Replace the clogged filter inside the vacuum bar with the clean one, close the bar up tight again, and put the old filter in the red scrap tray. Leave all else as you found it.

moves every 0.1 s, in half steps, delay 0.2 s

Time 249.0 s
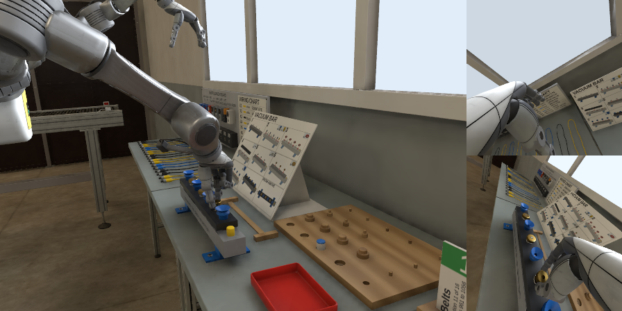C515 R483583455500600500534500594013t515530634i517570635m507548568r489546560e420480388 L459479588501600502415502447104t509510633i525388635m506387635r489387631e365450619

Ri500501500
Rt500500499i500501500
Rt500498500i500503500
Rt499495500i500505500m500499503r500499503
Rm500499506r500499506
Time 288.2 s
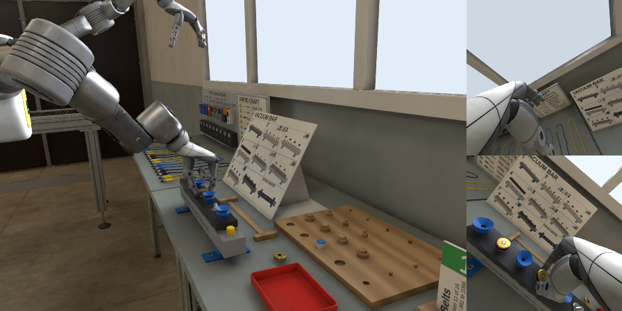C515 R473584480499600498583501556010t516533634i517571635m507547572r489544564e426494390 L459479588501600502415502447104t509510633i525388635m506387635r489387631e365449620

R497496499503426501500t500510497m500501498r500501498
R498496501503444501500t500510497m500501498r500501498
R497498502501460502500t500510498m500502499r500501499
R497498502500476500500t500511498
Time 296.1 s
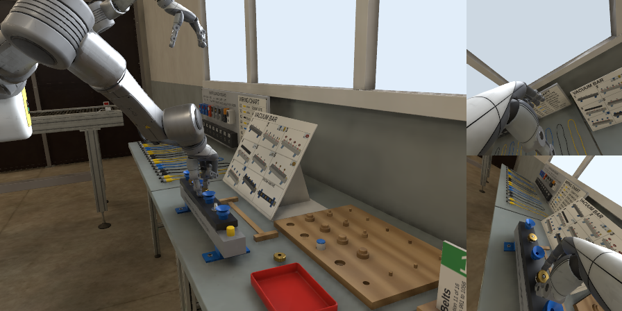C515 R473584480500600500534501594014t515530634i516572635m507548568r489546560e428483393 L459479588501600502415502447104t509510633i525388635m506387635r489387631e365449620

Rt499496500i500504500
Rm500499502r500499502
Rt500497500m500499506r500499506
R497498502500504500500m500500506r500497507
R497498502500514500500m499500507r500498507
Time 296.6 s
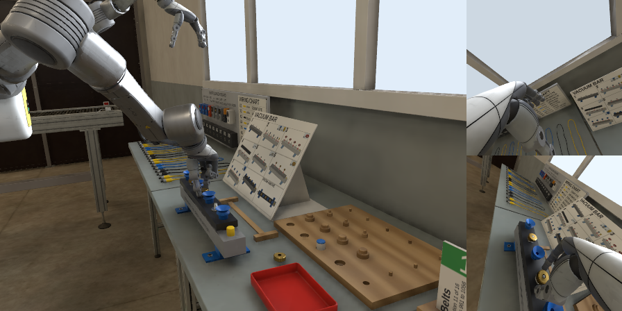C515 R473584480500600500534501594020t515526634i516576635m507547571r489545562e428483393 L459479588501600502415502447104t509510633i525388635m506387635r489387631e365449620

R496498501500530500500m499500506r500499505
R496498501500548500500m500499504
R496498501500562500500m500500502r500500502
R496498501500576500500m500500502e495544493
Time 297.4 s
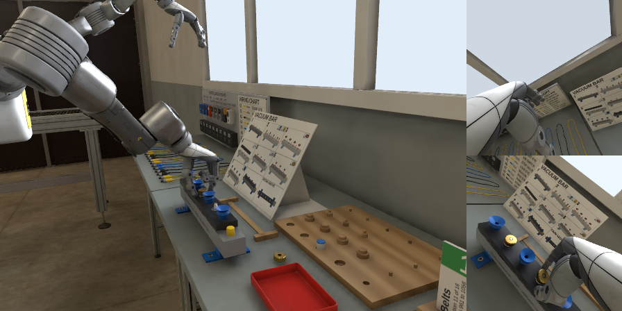C515 R473584481499600500591501542021t514525634i516577635m507547580r489543571e426497391 L459479588501600502415502447104t509510633i525388635m506387635r489387631e365450619

R496498501497590499500
R496500501497584499500
R495498503496574501500e538566559
R495498503496558501500
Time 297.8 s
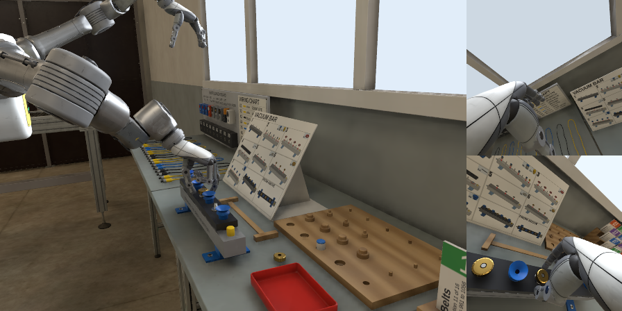C515 R473584481499600502598501479021t514525634i516577635m507547580r489543571e432511399 L459479588501600502415502447104t509510633i525388635m506387635r489387631e365449620

R495498503496540501500
R496498501497522502500
R496498501498508501500
hold
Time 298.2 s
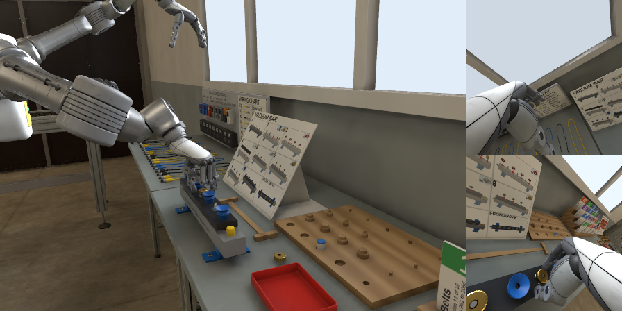C515 R473584481500600501587501450021t514525634i516577635m507547580r489543571e436518406 L459479588501600502415502447104t509510633i525388635m506387635r489387631e365449620

hold
Rt500501500i500498500
Rt501504500i500495500
hold
Rt501504500i500495500
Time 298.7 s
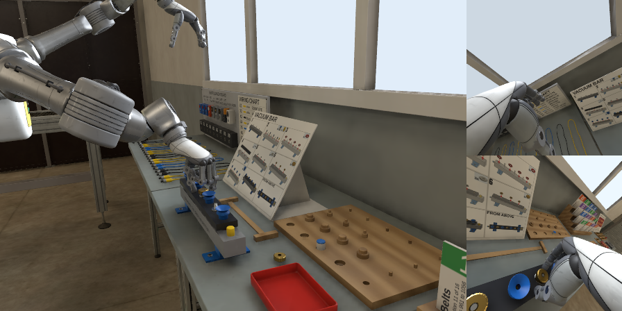C515 R473584481500600501586501449019t515526634i516575635m507547580r489543571e436519406 L459479588501600502415502447104t509510633i525388635m506387635r489387631e365449620

Rt501503501i500500499
Rt501503501i500500499
Rt501504500
Rt501506500i500501501
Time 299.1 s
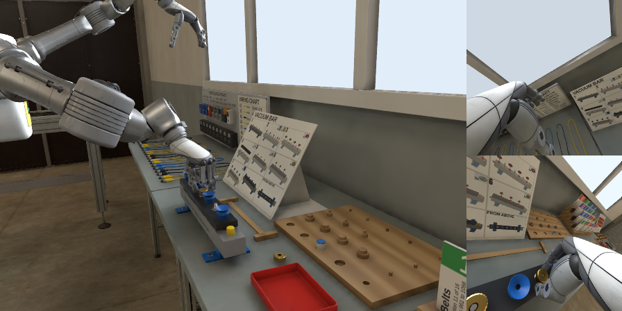C515 R473584481499600501586501450013t515531635i516574635m507547580r489543571e436519406 L459479588501600502415502447104t509510633i525388635m506387635r489387631e365449620

Rt501506500i500502501
Rt500503499i500498500
Rt501507497i501493498m500500497r500501498
Rt501508497i501491498r500500497
R498498501500498500500t501510497i501491498m500500496r500500497
R498496501500486500500t501510498m500500497r500500497
R498496501500470500500t501511497m500500497r500500497
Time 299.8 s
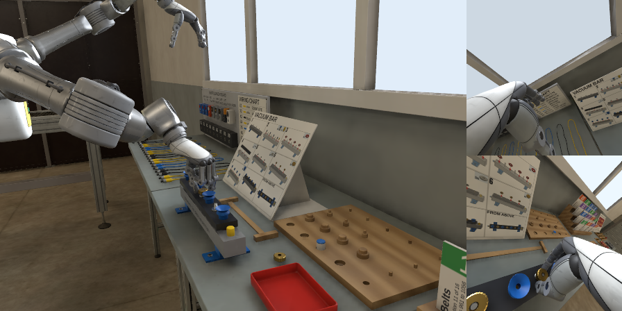C515 R473584481499600501587501450010t516534634i517573635m507547577r489543568e436519406 L459479588501600502415502447104t509510633i525388635m506387635r489387631e365449620

R497498499500452500500t501510497m500500497r500500497
R497498499500438500500t501512497i501491498m500500497r500501497
R499498498502424499500t501512497m500500497r500501497e470434450
R499498498502414499500t501512497m500500497r500501497
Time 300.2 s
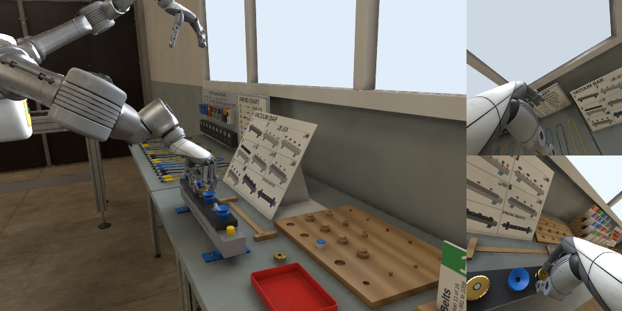C515 R473584481499600500598501478009t516534634i517573635m507547573r489544565e433512400 L459479588501600502415502447104t509510633i525388635m506387635r489387631e365449620

R499498498502406499500t501512497m500500497r500501497
R500496500503402501500
R498496501503404501500t501512497m500501498r500501499
R498498501503408501500t501512497r500501499
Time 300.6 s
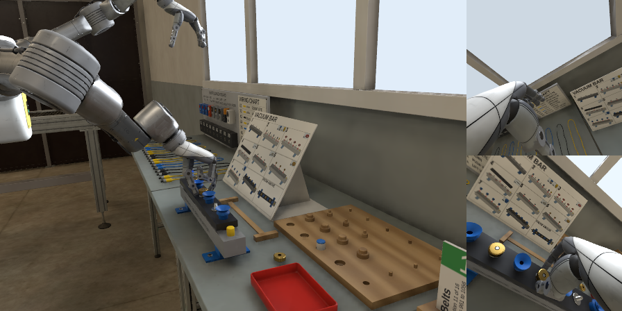C515 R473584481499600499591501541010t516534634i516573635m507547569r489545561e427497391 L459479588501600502415502447104t509510633i525388635m506387635r489387631e365449619

R498498501503416501500t501512496m500501499
R498496501503426501500t501512497m500501499
R499496503503442501500t501512497
R499496503503458501500t501512497e521470524
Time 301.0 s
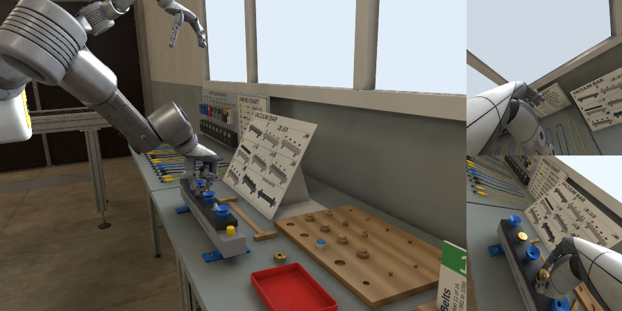C515 R473584480499600499552502585010t516534634i516572635m507548568r489546560e426487391 L459479588501600502415502447104t509510633i525388635m506387635r489387631e365450619

R498496504500476500500t501512496
Rt501513496
Rt501513496
Rt501513497
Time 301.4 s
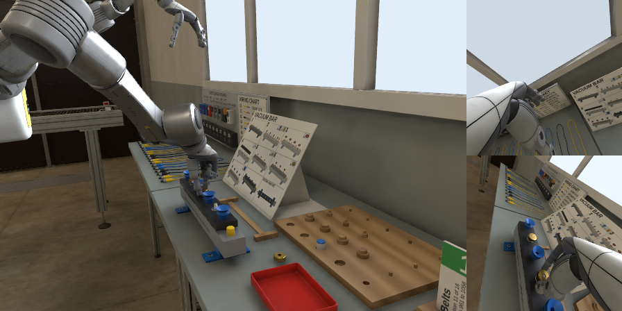C515 R473584480499600499535501594011t516533634i517572635m507549568r489546560e428483394 L459479588501600502415502447104t509510633i525388635m506387635r489387631e365449620

R496498501t501513497
Rt501513496
R497498502t501512496
Rt501512497
Rt501510497i501493498
Rt500504499i500497499
Rt500500499i500501500
Rt500499500
Ri500501500
Ri500501500
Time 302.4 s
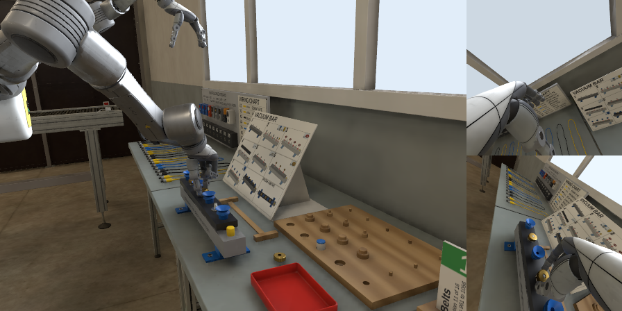C515 R473584480499600499535501594014t515531634i516573635m507549568r489546560e428483394 L459479588501600502415502447104t509510633i525388635m506387635r489387631e365449620

Rt500499500i500503500
Rt499497499i500504500
Ri500502500
Rt499497500m500499502r500499502
Rt499496500m500499506r500499505
R497498502500512500500m500499506r500498508
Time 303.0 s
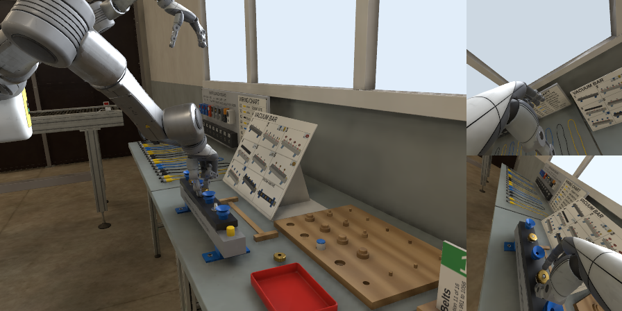C515 R473584480499600499535501594018t515528634i516577635m507548568r489546560e428483394 L459479588501600502415502447104t509510633i525388635m506387635r489387631e365449620

R497498502500526500500m500500507r500498507
R496500501500544500500m500500506r500499505
R496500501500560500500m500500505r500499503
R497498502502574499500r500500502
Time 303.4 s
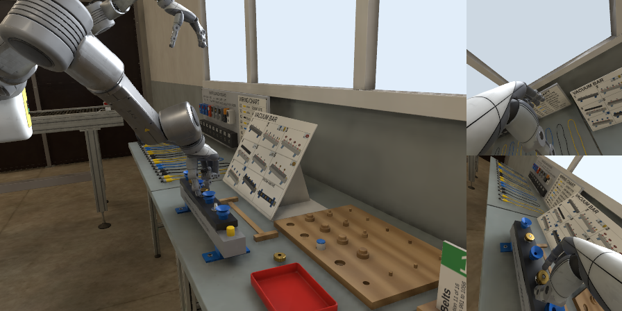C515 R473584480499600499550502587021t514525634i516577635m507547576r489544569e427486392 L459479588501600502415502447104t509510633i525388635m506387635r489387631e365449619

R498498504501586497500m500500502
R497498502501592497500r500500501
R497498502501596497500
R498498501499596498500e535576537
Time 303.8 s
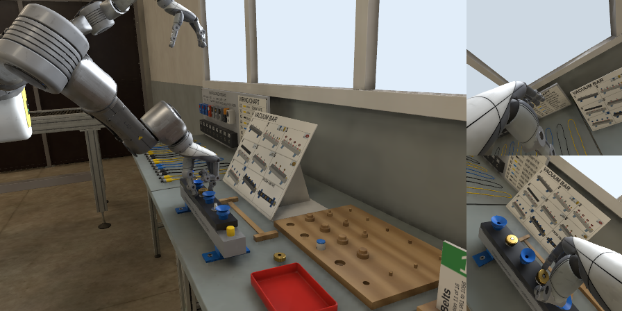C515 R473584481499600500589501545021t514525634i516577635m507547580r489543571e426495391 L459479588501600502415502447104t509510633i525388635m506387635r489387631e365449620

R497500502498592501500
R497498502497584499500
R496498501496576501500
R494498502496560501500
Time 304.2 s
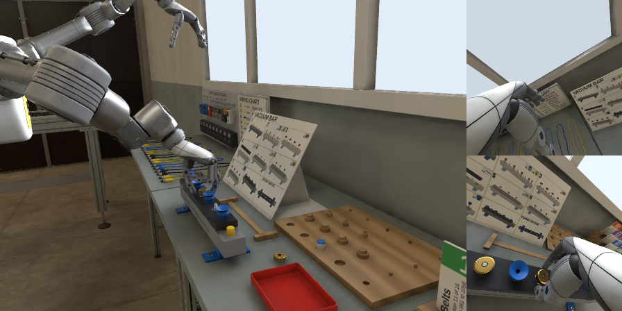C515 R473584481500600502598501482021t514525634i516577635m507547580r489543571e432510398 L459479588501600502415502447104t509510633i525388635m506387635r489387631e365449619

R494498502496544501500
R496498501496526501500e516518530
hold
R497498502498502501500
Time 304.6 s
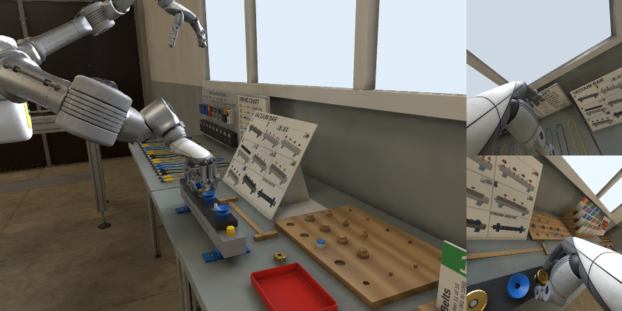C515 R473583481500600501587500450021t514525634i516577635m507547580r489543571e436518406 L459479588501600502415502447104t509510633i525388635m506387635r489387631e365449619

R496500501
Ri500501501
Rt501503501i500497501
Ri500496500
Rt501504500i500494499
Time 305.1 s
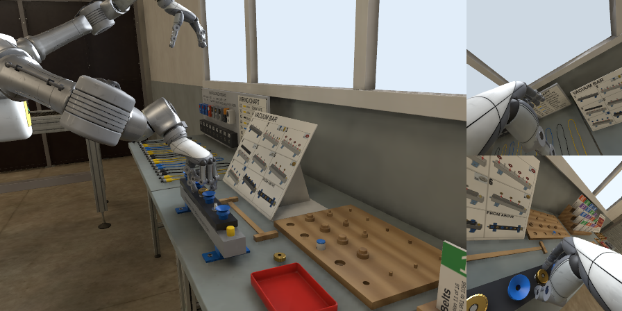C515 R473584481500600500586501449021t514525634i516578636m507547580r489543571e437518406 L459479588501600502415502447104t509510633i525388635m506387635r489387631e365449620

Rt501505500i500494500
Rt501505500i500498500
Ri500501500
Rt500500499i500497500
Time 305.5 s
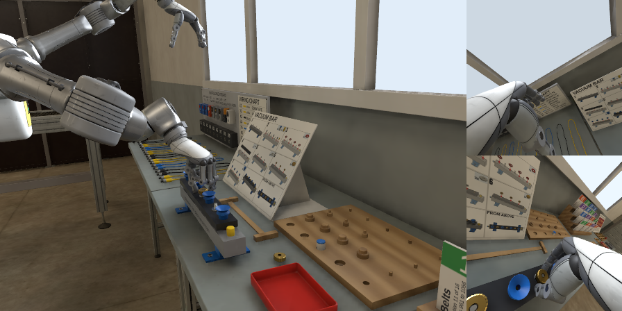C515 R473584481499600500586501450013t515530634i516573636m507547580r489543571e437518406 L459479588501600502415502447104t509510633i525388635m506387635r489387631e365449620

Rt500504499i500492499m500500499r500500499
Rt500508498i501487497m500500496r500500497
Rt501511497i502486496
R496498501500488500500t501510497m500500497r500500497
R496498501500474500500t501510497m500500497r500500497
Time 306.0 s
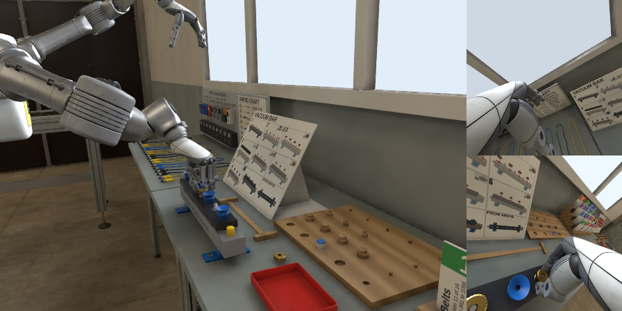C515 R473584481499600500586501450011t515532634i516571636m507547577r489543569e437518406 L459479588501600502415502447104t509510633i525388635m506387635r489387631e365449620

R496498501500456500500t500510498m500500497r500500497
R496498501500440500500t500510498m500500497r500500497
R496498501502424499500t500510498m500500497r500501497
R496498501503414501500t500510497m500500497r500501497
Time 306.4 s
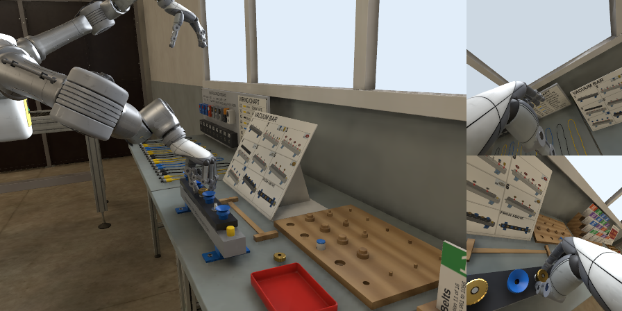C515 R473584481499600500597501476011t516532634i516571636m507548573r489543565e434512401 L459479588501600502415502447104t509510633i525388635m506387635r489387631e365449620

R496498501503408501500t500510497m500500497r500501497
R496498501503404501500t500509497m500500497r500501498
R496498501503404501500t500509498m500501497r500501498
R496498501503406501500t500509498r500502499
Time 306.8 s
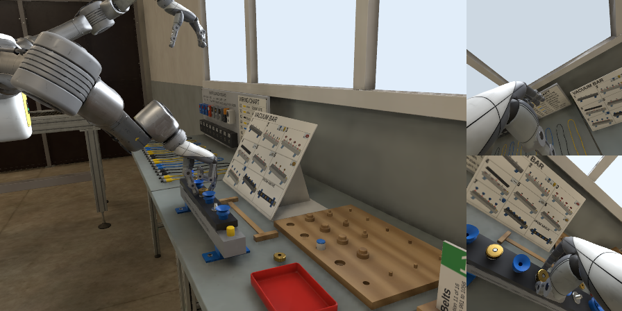C515 R473584481499600499593501538011t516533634i516571636m507548570r489545562e427498391 L459479588501600502415502447104t509510633i525388635m506387635r489387631e365449620

R496498501503414501500t500509498
R497498499503424501500t500510498
R497498499503440501500t500510498
R497496499502454499500t500510497
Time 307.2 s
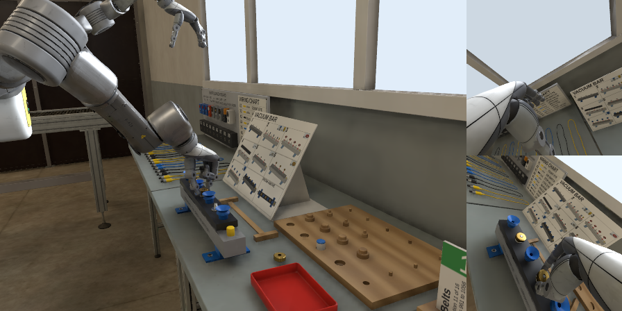C515 R473584481499600499554501584011t516532634i516571635m507549568r489547560e426487391 L459479588501600502415502447104t509510633i525388635m506387635r489387631e365449620

R497496502500474500500t500510497
R497498502500490500500t500510497
Rt500511497
Rt500511497
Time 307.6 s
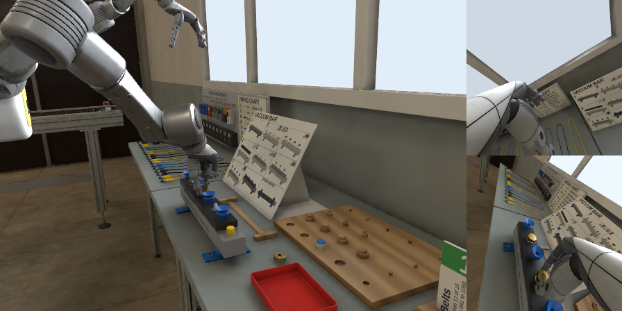C515 R473584481499600500535500594012t515531634i516570635m507549568r489547561e428483394 L459479588501600502415502447104t509510633i525388635m506387635r489387631e365449620

Rt500509498i501491498
Rt500504499i501496499
Rt500499500i500501500
hold
Rt500499500
Ri500501500
Rt500498500i500502500
Rt499495500i500505500m500499503r500499502
Rt499495500m500499506r500498505
Rm500499506r500499506
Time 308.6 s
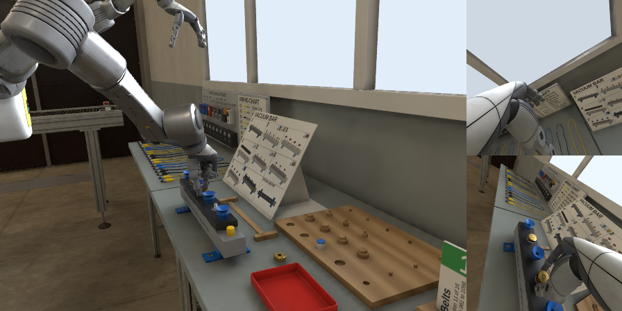C515 R473584481499600500535500594016t515529634i516573635m507549568r489547561e428483394 L459479588501600502415502447104t509510633i525388635m506387635r489387631e365449620

Rt500499500m499500507r500499506
R497498499500510500500m499500506r500499505
R497498499500526500500m500500502r500499504
R494500499498544501500m500500502r500499503
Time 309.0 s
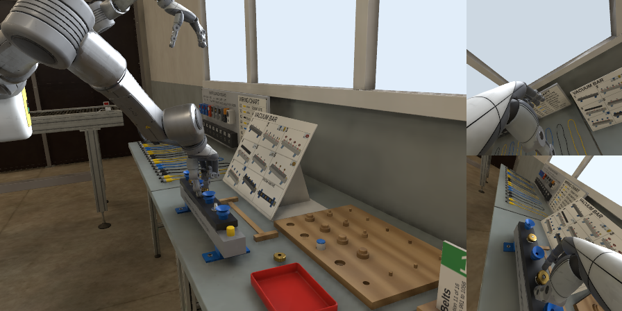C515 R473584481499600500535500594021t514525634i516577636m507547576r489545568e428483393 L459479588501600502415502447104t509510633i525388635m506387635r489387631e365449620

R494500502499560498500m500500502e491534487
R497498502501574497500
R498496504502584499500m500500502
R498496501502592499500
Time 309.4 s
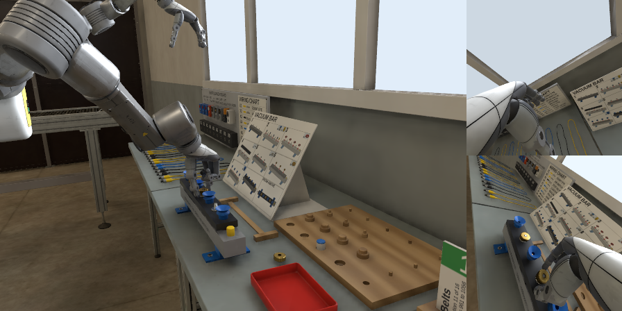C515 R473584480499600499565501576021t514525634i516577636m507547579r489543571e426489391 L459479588501600502415502447104t509510633i525388635m506387635r489387631e365449620

R497498502499596498500
R496498501499596498500
R496498501497594499500e541578549
R496500501497584499500
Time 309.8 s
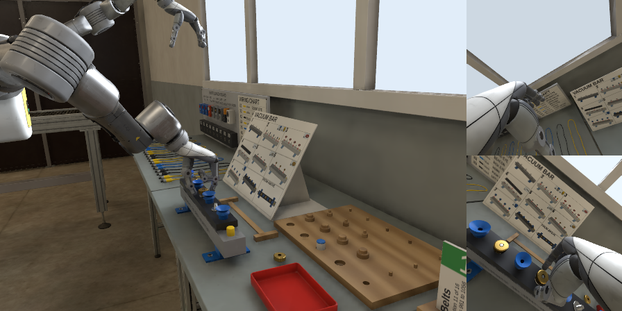C515 R473583481499600501598501521021t514525634i516577636m507547580r489543571e429502394 L459479588501600502415502447104t509510633i525388635m506387635r489387631e365449620

R497500502496574501500
R497500502497560502500
R496498501497546502500
R496498501496526501500
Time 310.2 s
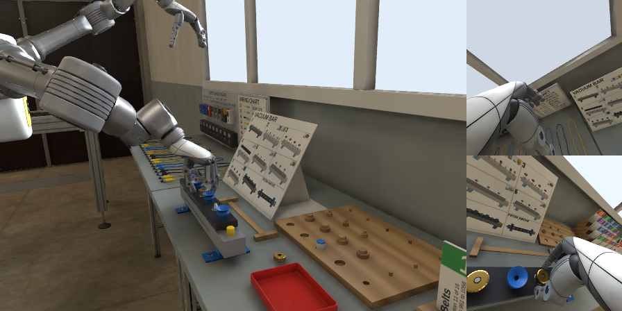C515 R473584481500600502593501464021t514525634i516577636m507547580r489543571e435514403 L459479588501600502415502447104t509510633i525388635m506387635r489387631e365449620

R496498501497510499500
hold
hold
Rt501502500i500497500
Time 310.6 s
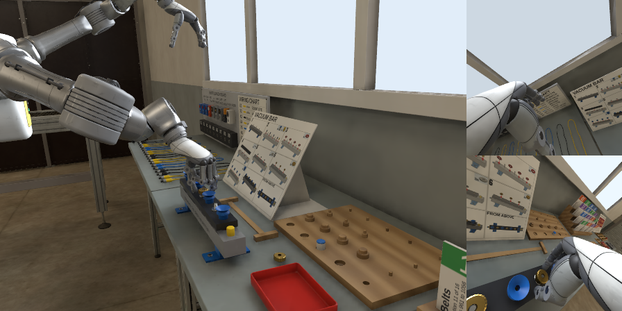C515 R473583481500600501586501450021t514525634i516577636m507547580r489543571e437517406 L459479588501600502415502447104t509510633i525388635m506387635r489387631e365449620

Rt501505500i500495500
Ri500495500
Rt501504500i500494500
Rt501503500i500494500
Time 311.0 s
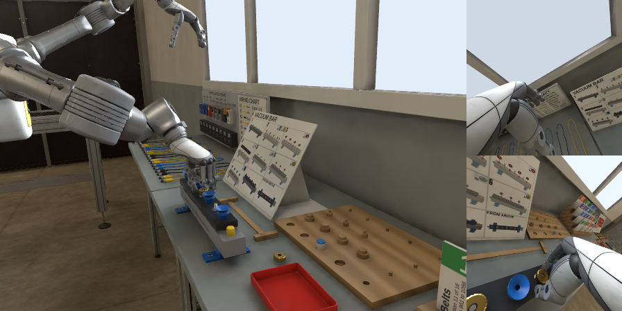C515 R473584481500600501586501450015t515529634i517573636m507547580r489543571e437517406 L459479588501600502415502447104t509510633i525388635m506387635r489387631e365449620

Rt501503500i500499499
Rt501503500i500500499
Rt500502500i500493499
Rt500505499i501488498m500500498r500500498
Rt501509497i502484496m500500496r500500497
R496498501500496500500t500510497r500500497
R496498501500482500500t500510497m500500497r500500497
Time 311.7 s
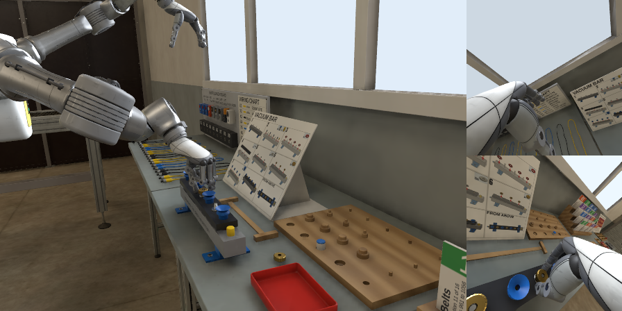C515 R473584481500600501586500450012t515531634i516571636m507547579r489543570e437517406 L459479588501600502415502447104t509510633i525388635m506387635r489387631e365449620

R495496503500464500500t500510497m500500497r500500497
R494496502500446500500t500510498m500500497r500500497e483456465
R496496501500432500500t500509498m500500497r500500497
R496496501500420500500t500509498m500500497r500501497
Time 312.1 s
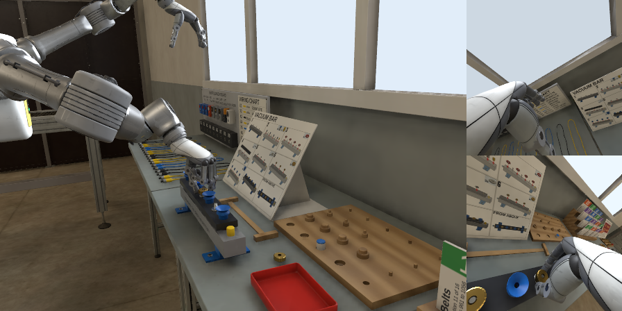C515 R473584481499600500594501465011t516532634i516571636m507547575r489543566e435512402 L459479588501600502415502447104t509510633i525388635m506387635r489387631e365449620

R496496501503410501500t500509497m500500497r500501497
R496498501503404501500t500509497m500500497r500501497
R496498501503402501500t500510498m500500497r500501498
R494496502503404501500t500510498m500501497
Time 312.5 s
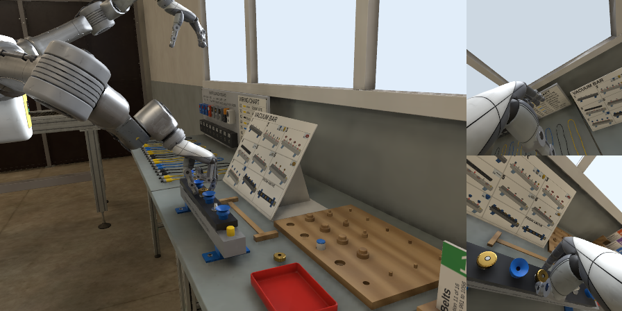C515 R473584481499600499598501521011t516532634i516570636m507547571r489544563e428499392 L459479588501600502415502447104t509510633i525388635m506387635r489387631e365449619

R494496502503410501500t500510498i502487497r500502499
R496498501501418502500t500510498m500501499
R496496501503430501500t500510497
R496496501503448501500t500510497e520460522
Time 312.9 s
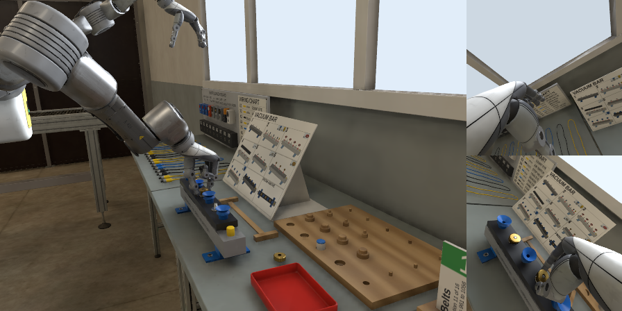C515 R473584481499600499565501576011t515532634i516570636m507548568r489546561e426488391 L459479588501600502415502447104t509510633i525388635m506387635r489387631e365449619

R496496501502464499500t500510497
R497496502500482500500t500510497
Rt500511497
Rt500511497
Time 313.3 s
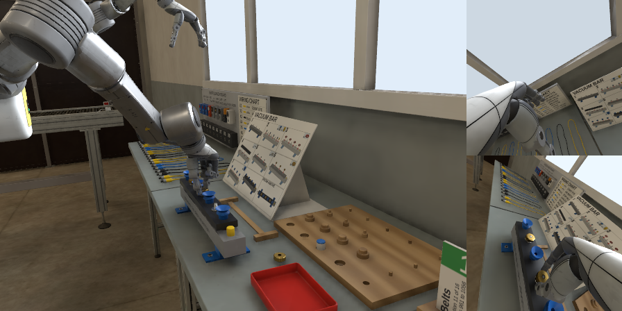C515 R473583481500600500535500594012t515531634i516569636m507548568r489547560e428482394 L459479588501600502415502447104t509510633i525388635m506387635r489387631e365449620

Rt500511497
Rt500507498i501493498
Rt500501500i500499500
Rt500499500i500501500
hold
Rt500499500i500501500
hold
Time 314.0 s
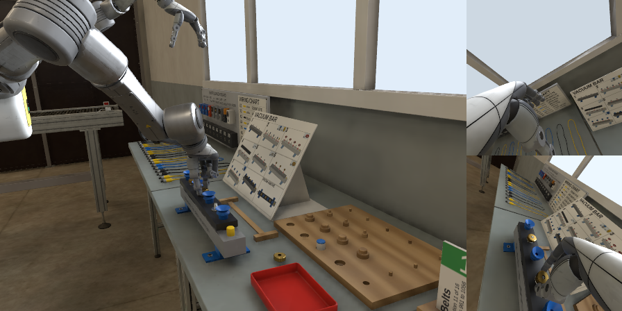C515 R473583481499600500535501594015t515529634i516571636m507548568r489547560e429482394 L459479588501600502415502447104t509510633i525388635m506387635r489387631e365449620

Rt499496500i500504500
Rt499495500i500506500m500500502r500498504
Rm500498508r500497507
Rt500499500m500499509r500497507
Rm500499508r500499506
Rm500500502r500500504
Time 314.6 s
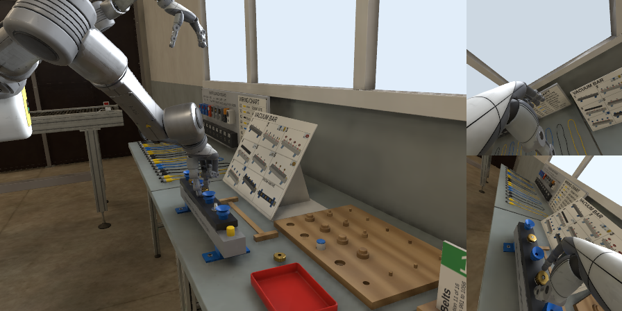C515 R473583481499600500535501594022t514524634i516577636m507547573r489544565e429482394 L459479588501600502415502447104t509510633i525388635m506387635r489387631e365449620

R497498499500504500500m499500502r500500503
R497500499500518500500m499500502
R496500501499534498500
R493500500499552498500m500500502
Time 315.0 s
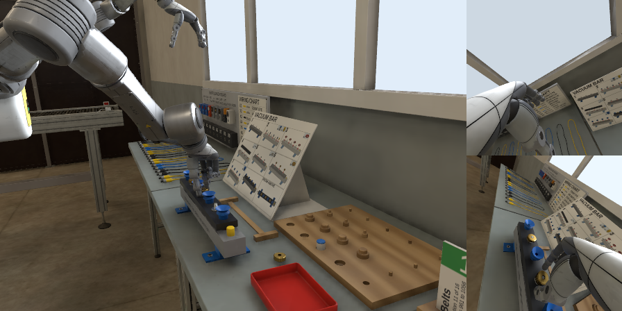C515 R473583481499600499537501593021t514525634i516577636m507547578r489543571e428483394 L459479588501600502415502447104t509510633i525388635m506387635r489387631e365449620

R496498501500568500500
R497498502502582499500
R498498501501588497500
R498498501501594497500e521560517
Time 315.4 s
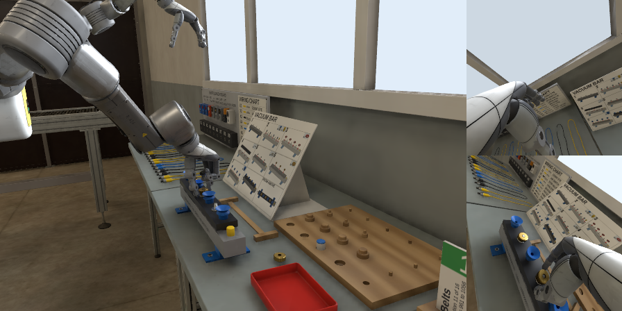C515 R473583481498600499570502571021t514525634i516578636m507546580r489543571e426490391 L459479588501600502415502447104t509510633i525388635m506387635r489387631e365449620

R498498501499596498500
R497498502500594500500
R496496501498588501500
R494498502496580501500
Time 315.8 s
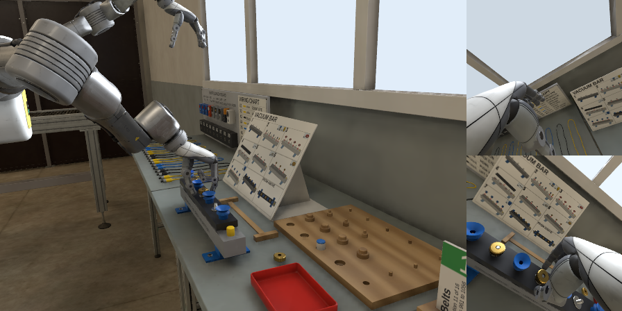C515 R473584481499600501599501513021t514525634i516578636m507546580r489543571e430503395 L459479588501600502415502447104t509510633i525388635m506387635r489387631e365450619

R494498502496568501500
R495500503496554501500e529544548
R496500501496536501500
R496498501496518501500
